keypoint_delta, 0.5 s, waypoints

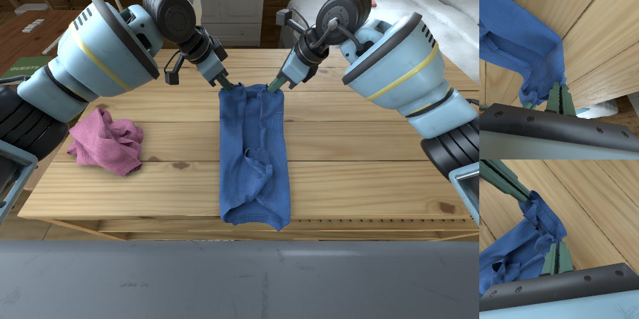R 94 314 433, -41 87 28, 43 -9 90, 5. L -36 312 439, 41 87 28, -43 -9 90, 3. Base. Head 0 58. Camera 1266, 0 85 53, 100 0 0

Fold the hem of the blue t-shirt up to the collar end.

R505471433502504482487503477 L499470427512501477498503483 B500500500 E500499
